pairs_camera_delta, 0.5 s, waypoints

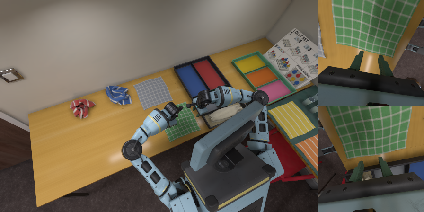R 261 46 1154, -4 45 89, -41 -82 40, 43. L 62 116 1111, -5 45 89, 41 82 -40, 43. Base. Camera 1943, 4 -46 -89

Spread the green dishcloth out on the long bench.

R: position x=-13 y=+1 z=+30 rotation rx=-0.5 ry=+0.2 rz=-0.1 grip=-3 | L: position x=-12 y=-2 z=+32 rotation rx=-0.5 ry=+0.2 rz=-0.1 grip=-3 | base forward=+0 left=+0 turn_left=+0.0
